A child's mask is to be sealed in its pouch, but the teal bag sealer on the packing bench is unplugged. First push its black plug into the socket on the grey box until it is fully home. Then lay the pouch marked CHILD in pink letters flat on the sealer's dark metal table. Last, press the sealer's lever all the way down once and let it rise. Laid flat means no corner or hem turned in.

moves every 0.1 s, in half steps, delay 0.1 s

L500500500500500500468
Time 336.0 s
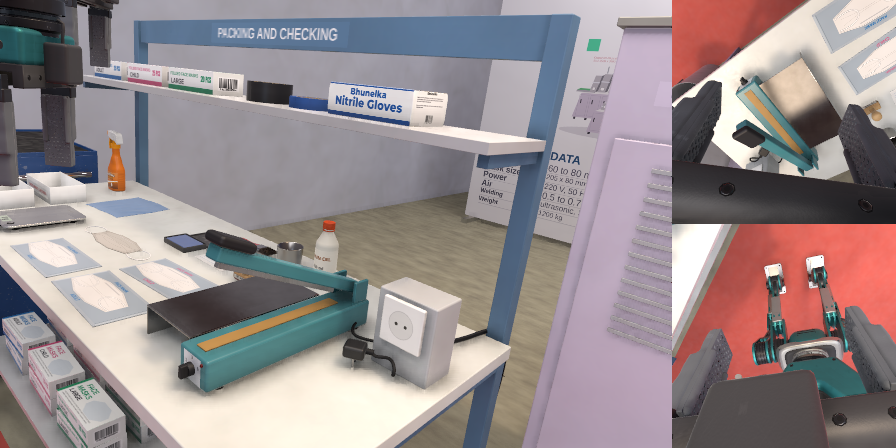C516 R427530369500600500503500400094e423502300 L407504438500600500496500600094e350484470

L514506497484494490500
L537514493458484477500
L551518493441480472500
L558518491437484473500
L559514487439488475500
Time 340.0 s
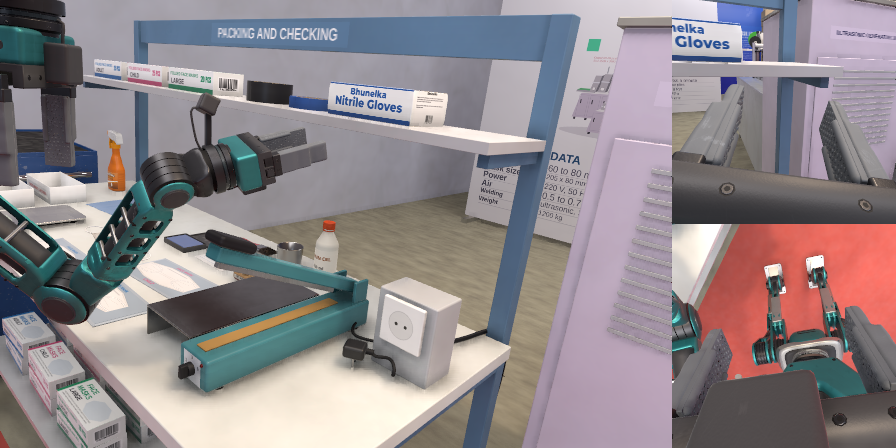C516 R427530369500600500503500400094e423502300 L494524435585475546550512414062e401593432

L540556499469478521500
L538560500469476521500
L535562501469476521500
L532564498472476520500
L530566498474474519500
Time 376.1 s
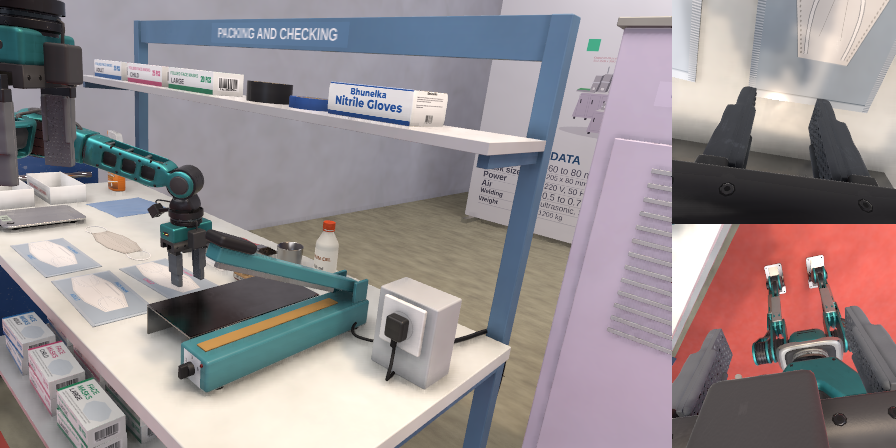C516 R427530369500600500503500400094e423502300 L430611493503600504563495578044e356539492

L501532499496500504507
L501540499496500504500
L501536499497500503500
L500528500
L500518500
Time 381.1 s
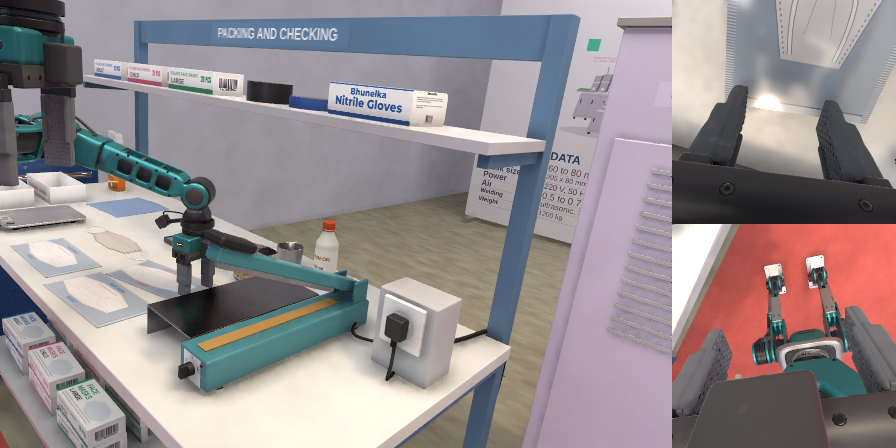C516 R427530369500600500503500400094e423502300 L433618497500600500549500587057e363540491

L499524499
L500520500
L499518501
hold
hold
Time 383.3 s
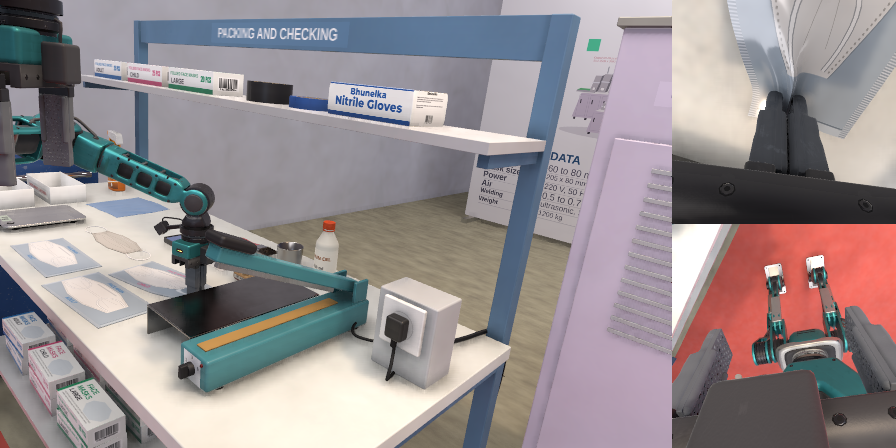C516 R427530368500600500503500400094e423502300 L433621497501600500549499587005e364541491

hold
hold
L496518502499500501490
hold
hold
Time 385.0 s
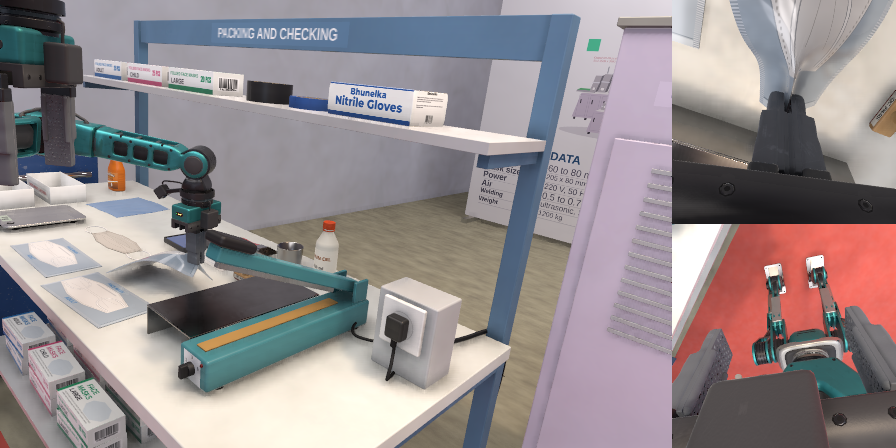C516 R427530369500600500503500400094e423502300 L433598497499600504550497587003e360538492

L500404494507508501500
L501404490507510501500
Re499500499 L502406486509514503500e516482498
L504408484509516503500
L502416486506516503500
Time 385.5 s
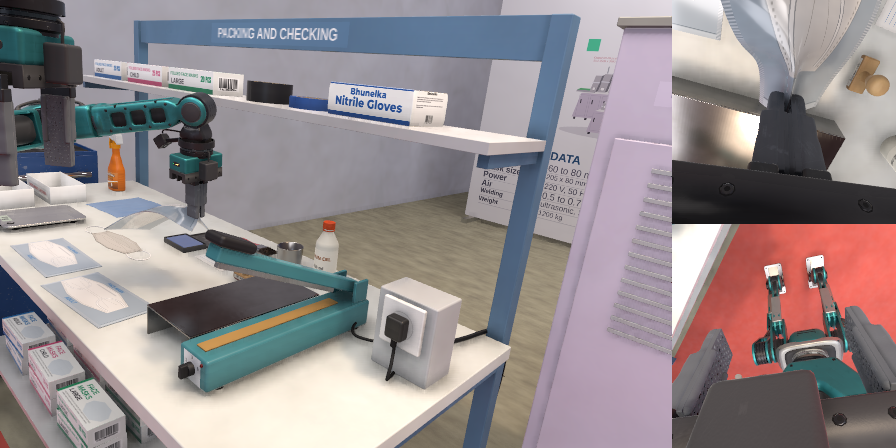C516 R427530369500600500504500400094e423502300 L433572494499599511558492581003e362535491

L503432489504514501500
L501452493503510500500
L500472494501506501500
L500488497
hold
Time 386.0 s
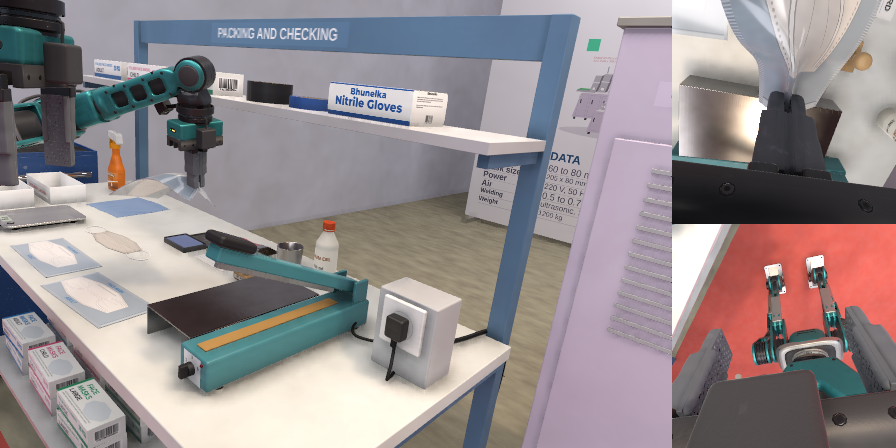C516 R427530369500600500503500400094e423502300 L433557492499599514565490575003e366531490

hold
hold
hold
L501500496500506500500
L504500490500514500500
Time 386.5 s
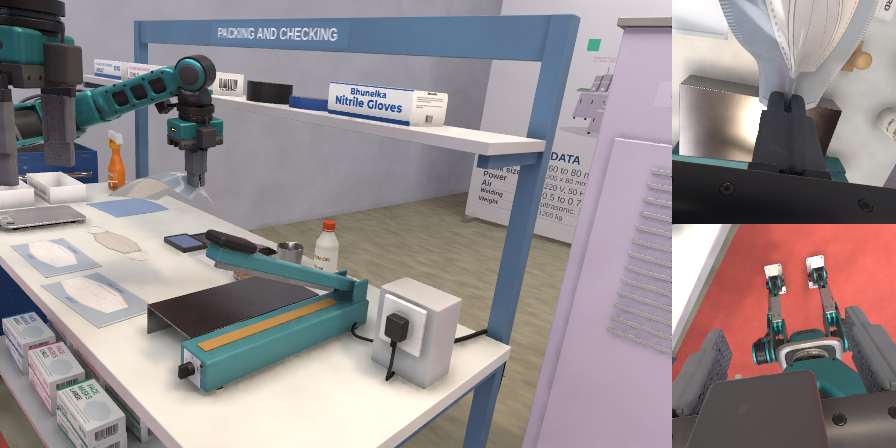C516 R427530369500600500503500400094e423502300 L433557492499599514566490575003e366531490

L507502481499524501500
L508502474499534501500
L512502467499544501500
L512504462497552503500
L512504459497554503500
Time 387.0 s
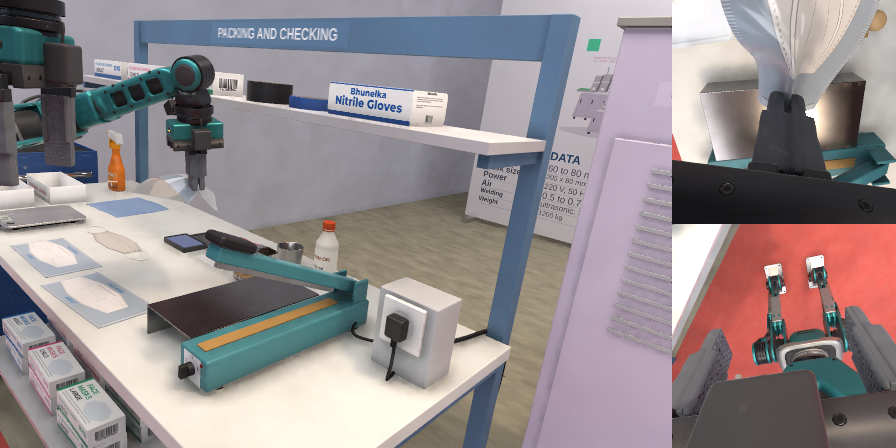C516 R427530369500600500503500400094e423502300 L436558485502599513586492551003e367531490

L513504460496554502500
L515504461496554502500e508492497
L515506461497554503500
L515508464499552504500
L516512466499552504500
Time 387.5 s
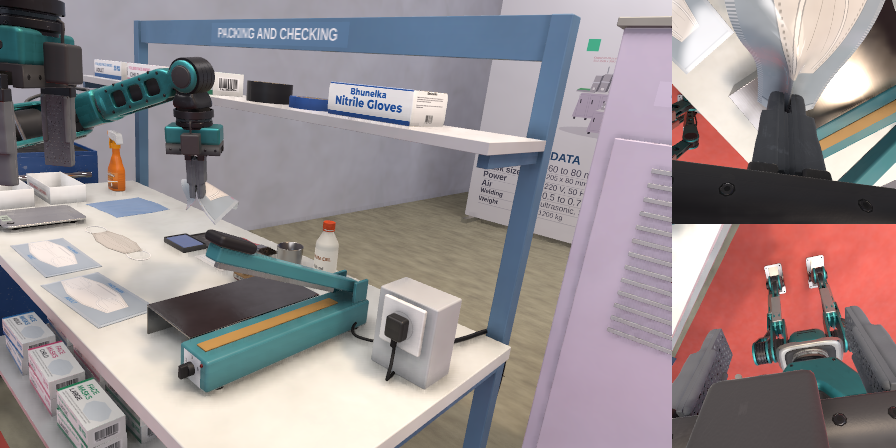C516 R427530369500600500503500400094e423502300 L439559474505599509600495502003e370530489

L519512466499554504500
L519514466500554503500
L518514467500552503500
L516516468500552503500
L518524470500548503500
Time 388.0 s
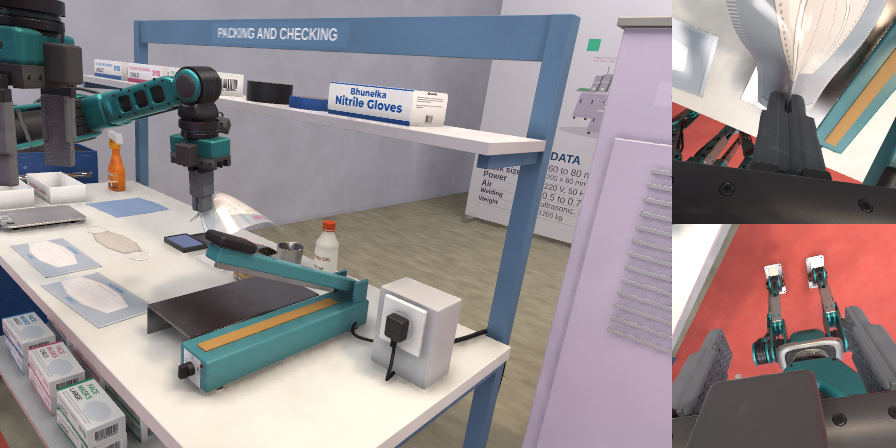C516 R427530369500600500503500400094e423502300 L444563465504600506588499453003e376530488

L515532473499542501500e514496494
L512536478500532500500e508502497
L510532484500524500500e508504497
L507526490500516500500e504504498
L504516493500508500500
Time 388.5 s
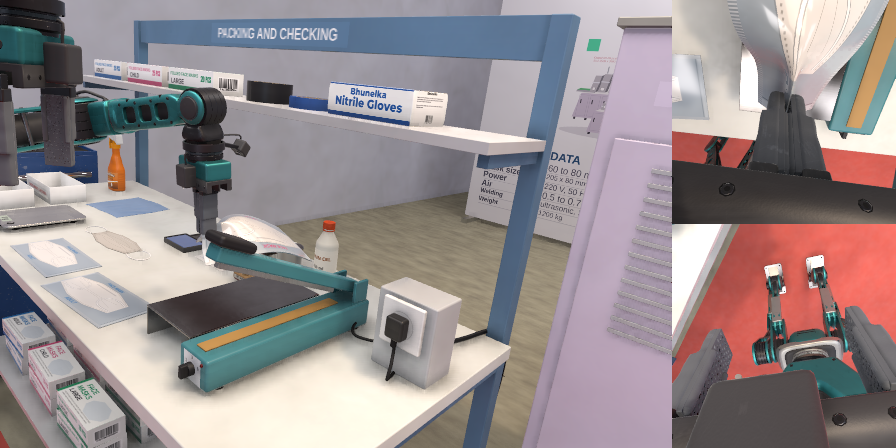C516 R427530369500600500503500400094e423502300 L448571459505600505569500427003e379531487

L501508496500504500500
hold
hold
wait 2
L497510497
L493522493
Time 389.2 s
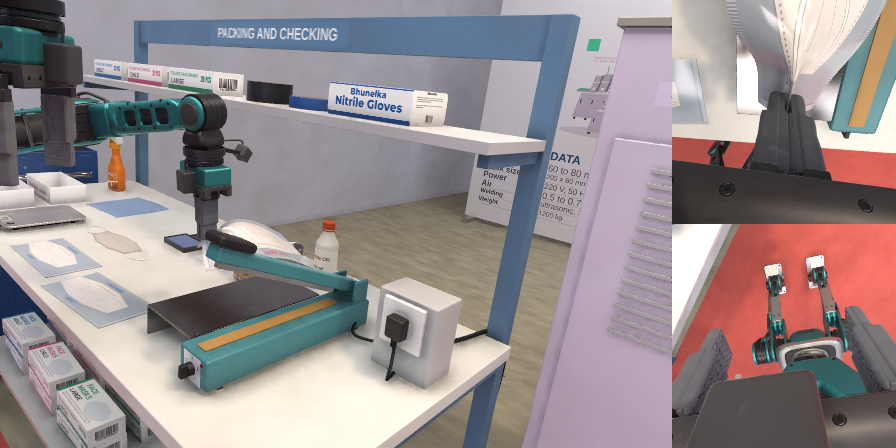C516 R427530369500600500503500400094e423502300 L448573458505600505567500426003e380531486

L488538489499498501500
L484548485
L483552481496498502500
L482552478493498502500
L483550481493498502500
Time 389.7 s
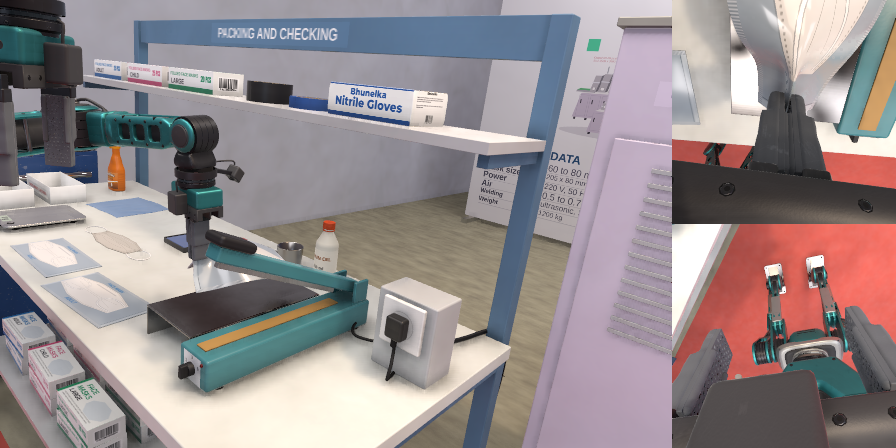C516 R427530369500600500503500400094e423502300 L445583454504600503568499427003e378534487

L483546483496498502500
L486542492
L487538499499498504500
L489536503
L493534504500500503500
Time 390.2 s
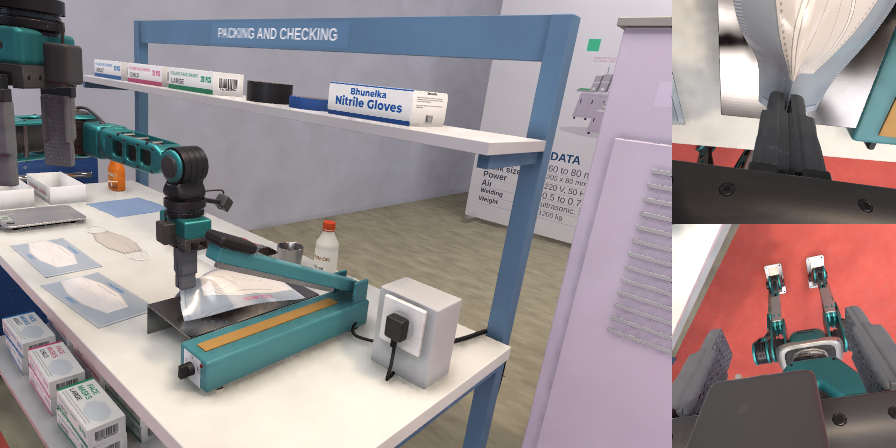C516 R427530369500600500503500400094e423502300 L441596451502600499570498428003e376537488

L497530503501500501500
L501526499501498501500
L501520499
L501512499
L501506499
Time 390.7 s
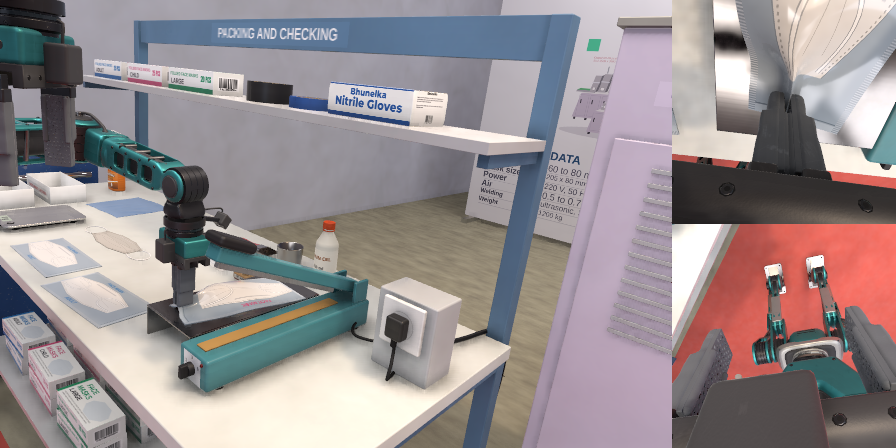C516 R427530369500600500503500400094e423502300 L440604451500600500570500429003e376539488

hold
hold
hold
L500500500500496500500
L500500500500492500500
L501500499500490500500
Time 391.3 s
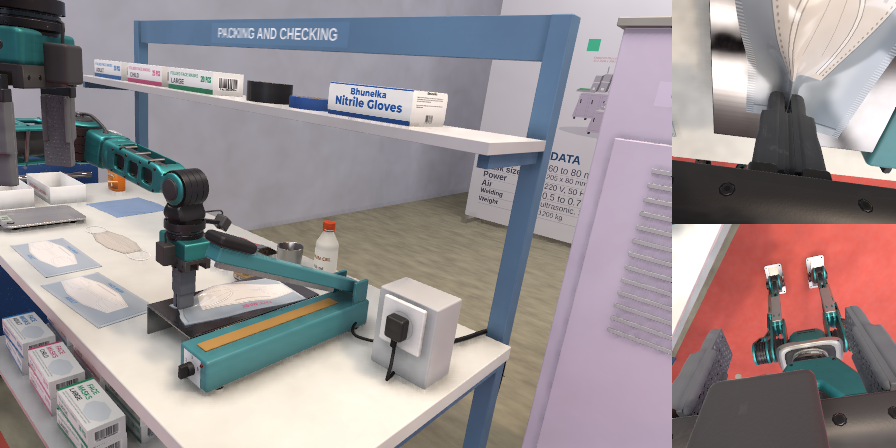C516 R427530369500600500503500400094e423502300 L440604451500600500571500430003e377539488

L501502499500488500500
L500504500500486500500
L500506500500488500500
L500510500500492500500
L500514500
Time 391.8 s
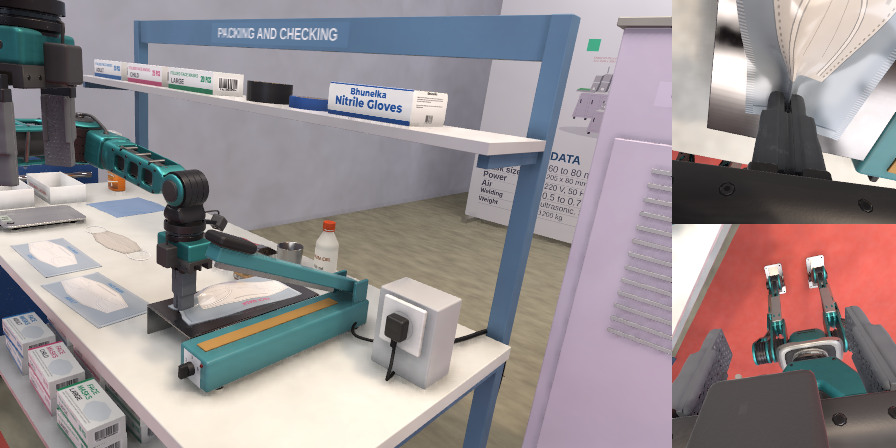C516 R427530369500600500503500400094e423502300 L440605451500600500579500438003e377540488

L500514500500498500500
L500512500
L500514500
hold
hold
L499514501499504501500
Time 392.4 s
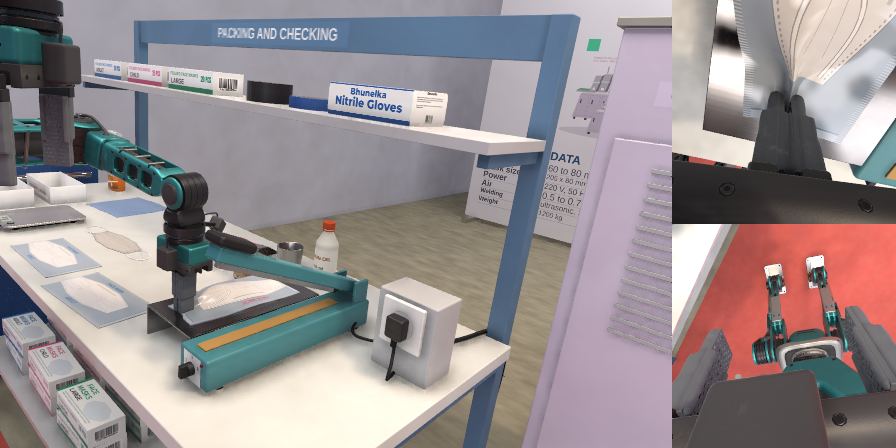C516 R427530369500600500503500400094e423502300 L440606451501600500580500440003e377540488

L500514500499506501540
L500514500499504501540
L499514501500502500540
L499514501500500500540
L497514503500500503540
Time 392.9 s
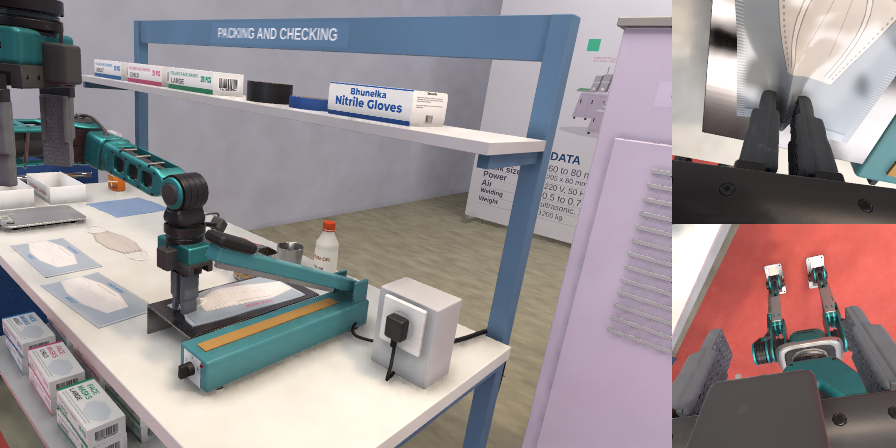C516 R427530368500600500503500400094e423502300 L441606451501600500578499438019e377540488

L497514503500500503539
hold
hold
hold
hold
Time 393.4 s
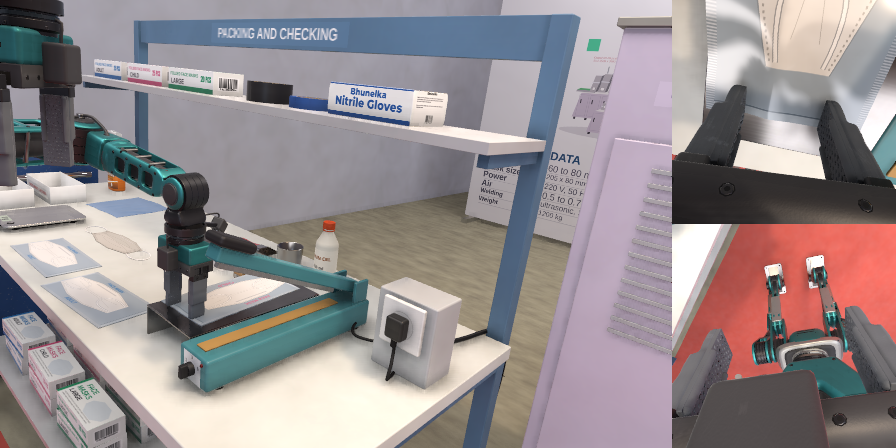C516 R427530368500600500503500400094e423502300 L441606451501600500578500438061e377540488

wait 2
L499514499499502501500
L501514496499506501500e508496497
L504512490499510501500
L507512487499510501500
L507512487499510501500
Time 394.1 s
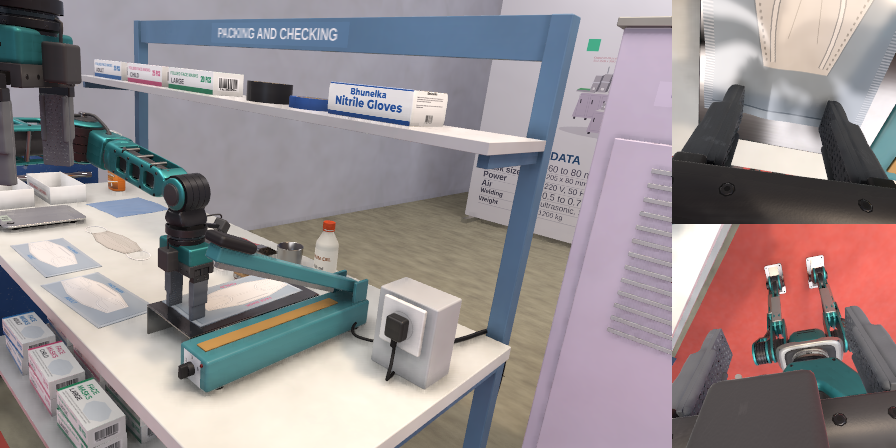C516 R427530369500600500504500400094e423502300 L442606450500600500575500434061e379539487

L504512490500508500500
hold
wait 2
L499504499
L499496499
L500476500497500497500
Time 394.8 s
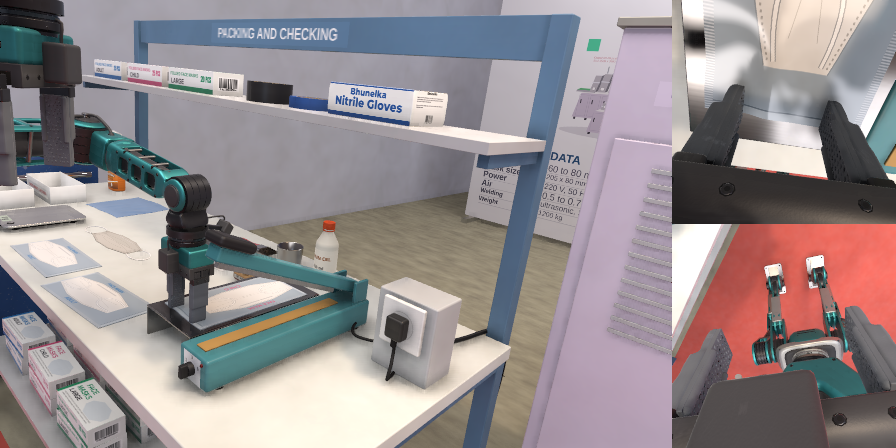C516 R427530369500600500503500400094e423502300 L442606448500600500573500431062e381539486

L499452501496500493500
L496430502494498489500
L496418502490496485460
L494406503487494479460
L492400503484492474460
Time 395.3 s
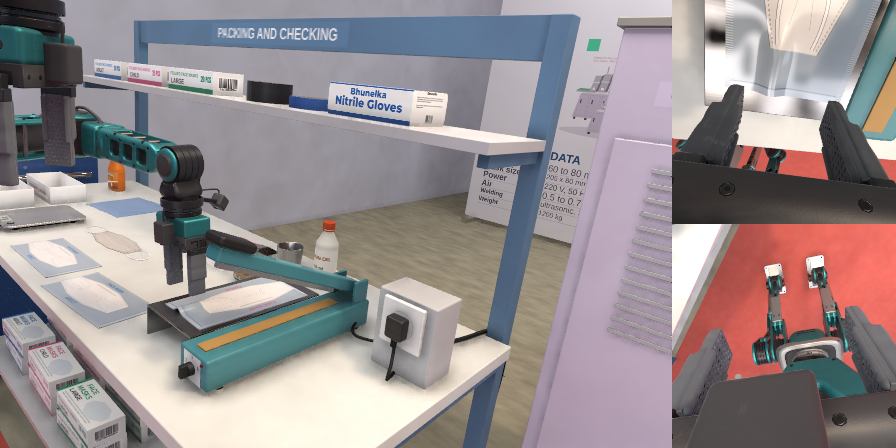C516 R427530369500600500503500400094e423502300 L442592448509600495573490433062e374537489

L490398504484492471460
L493398504485492472460
L501406496487492476463
L512418487488492480500
L532438475491490486500
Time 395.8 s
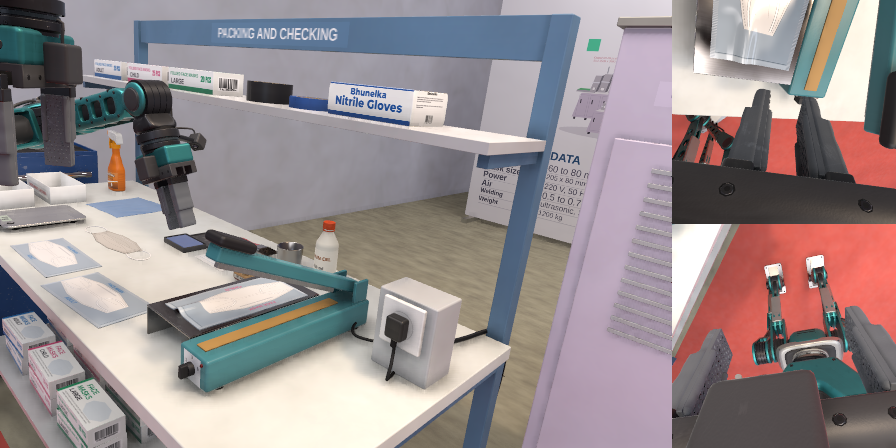C516 R427530369500600500503500400094e423502300 L440564449534592483572463442019e359535492

L550456462496490493500
L565474449500492500500e583470480
L574486440503492503500
L569490445504492504500
L558496453503494506500
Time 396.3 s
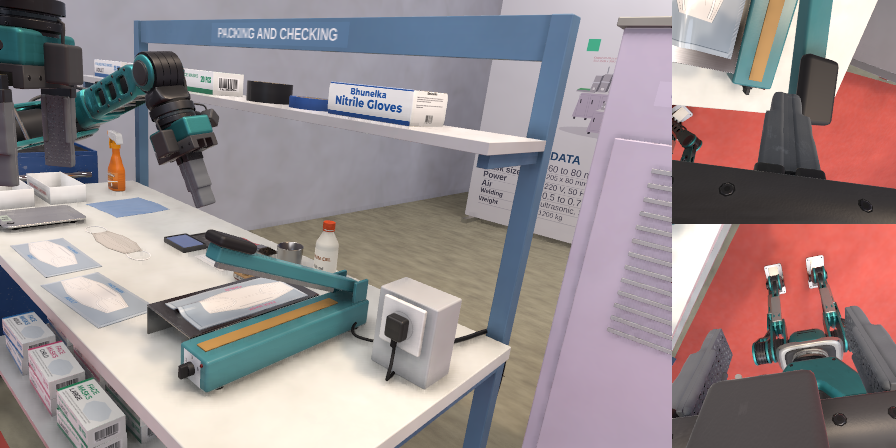C516 R427530369500600500503500400094e423502300 L454553437541590484575457449000e376529487

L539498468
L524498481500496500500
L511498491
L504500496500500500500
hold
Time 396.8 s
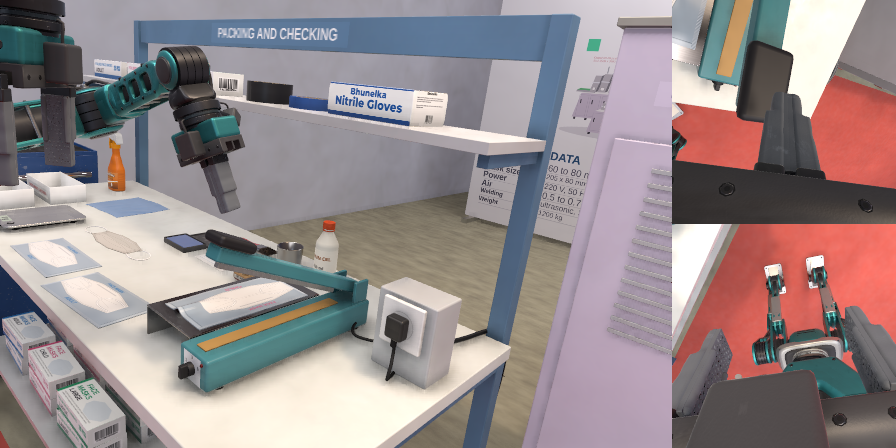C516 R427530369500600500503500400094e423502300 L464552429539591487578460452000e389525481

hold
L489502509
L476506522500502500500
L457510539501506501500
L440514551501508501500
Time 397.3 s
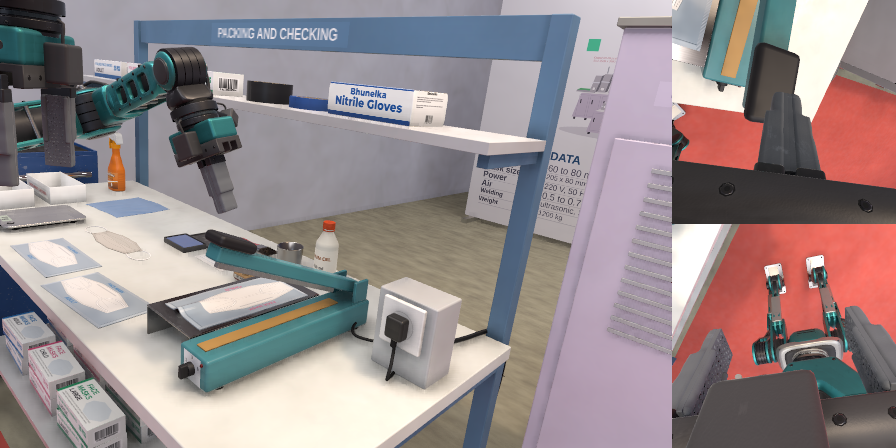C516 R427530369500600500503500400094e423502300 L462552431539591487577460451000e386526483

L429520560503510503500
L428528561504510504500
L439544552504510510500
L457562539507508515500
L477584525509506522500
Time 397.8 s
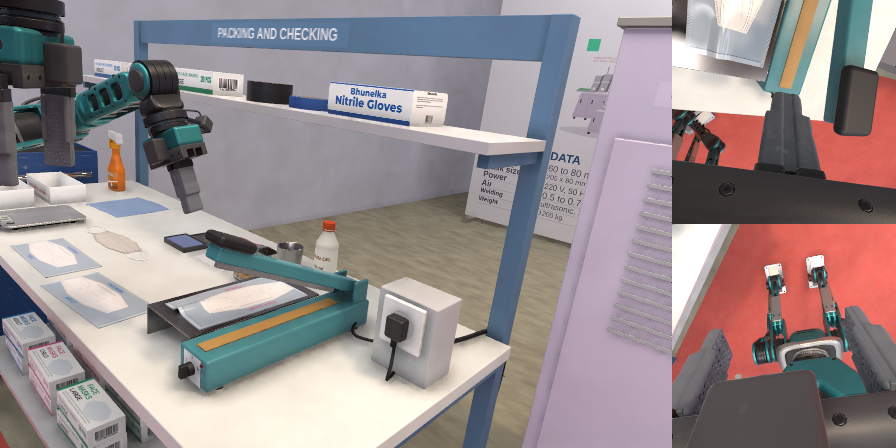C516 R427530369500600500503500400094e423502300 L444559446534593486574464443000e366533491

L488600513512506528500
L495606509513506529500
L497604506513506527500e541508489
L497594506512504522500e538506489
L497582506510504518500e534508491
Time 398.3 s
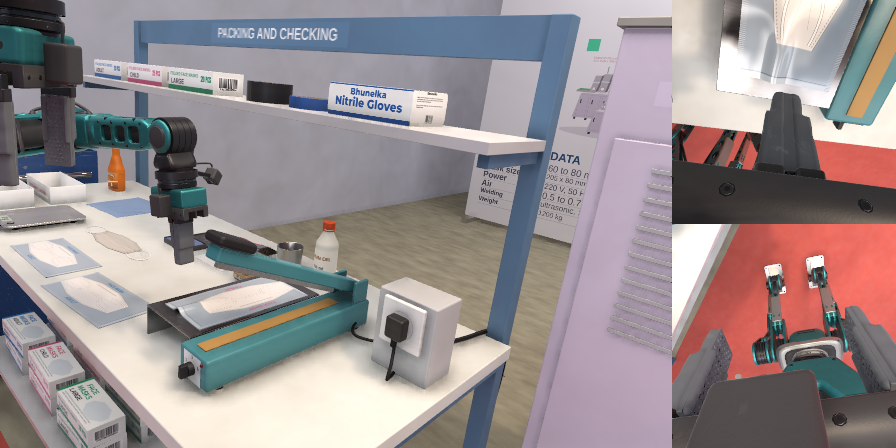C516 R427530369500600500504500400094e423502300 L441586451510599495576489436000e371536490

L499566501506502511500
L499552501503500506500
L499540501
L500532500
L501524499
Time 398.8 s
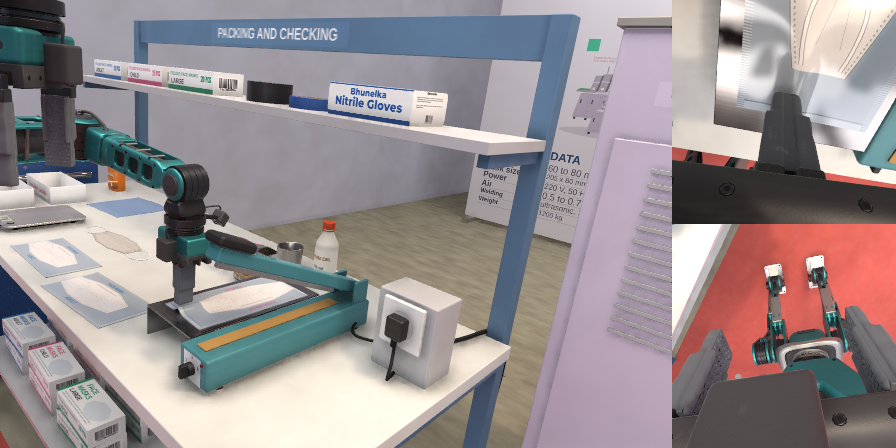C516 R427530369500600500503500400094e423502300 L440603451500600500576500435000e377539488

L500514500
L500508500
hold
hold
L500500500
L500492500
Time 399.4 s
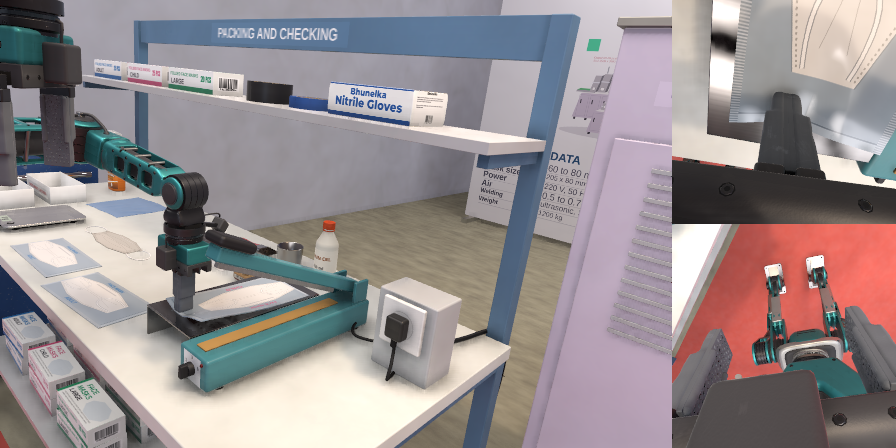C516 R427530369500600500503500400094e423502300 L440606451500600500576500435000e377539488

L500472500497500497500
L499452499497500494500
L499432499494498489500
L499416499491498483500
L497406497488496478500
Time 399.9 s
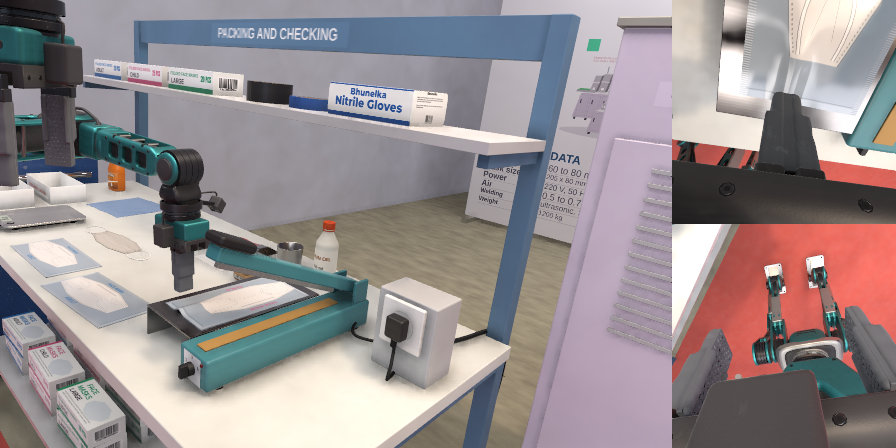C516 R427530369500600500503500400094e423502300 L440594451507600497576493435000e373538489

L497400494485494472500
L496396496484494471500
L498398496484496471500
L507406490485496475500
L518418481488494480500
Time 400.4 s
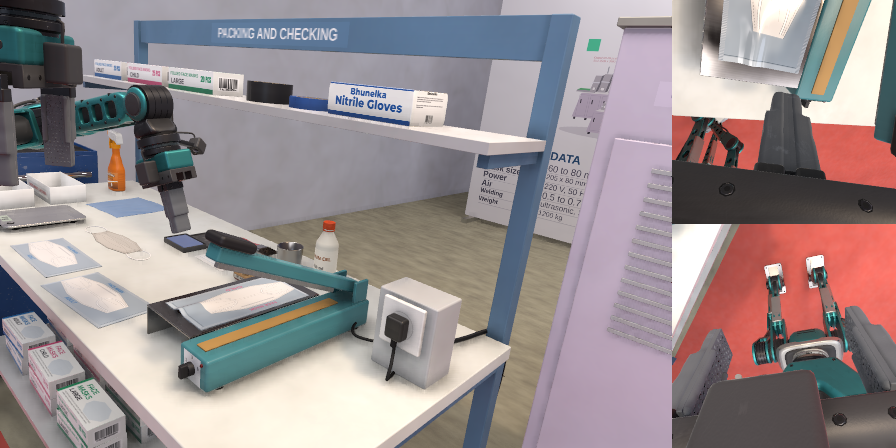C516 R427530369500600500503500400094e423502300 L439566450533593484573464442000e359535492

L536440468493492487500
L551458458497492494500e561478489
L567474447500492500500
L574486443503492503500
L568494443504492504500
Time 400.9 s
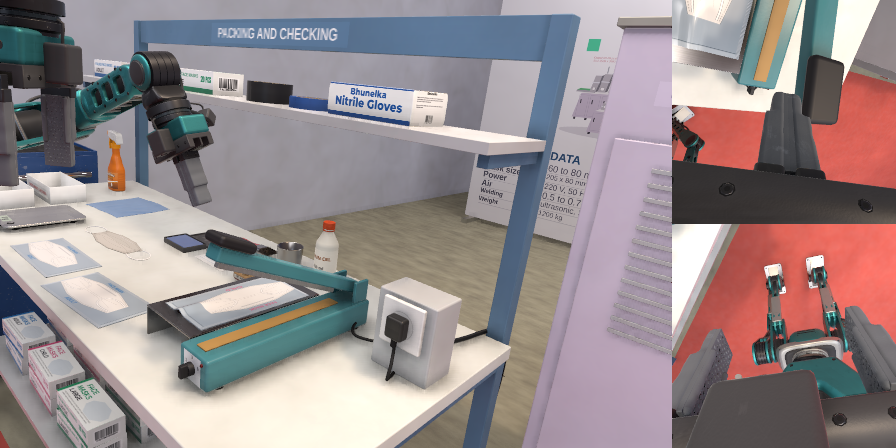C516 R427530369500600500503500400094e423502300 L452553439540590483574457449000e371530489

L557494455503494503500
L540496469501496501500
L524498481
L511500491500498500500
L503500497
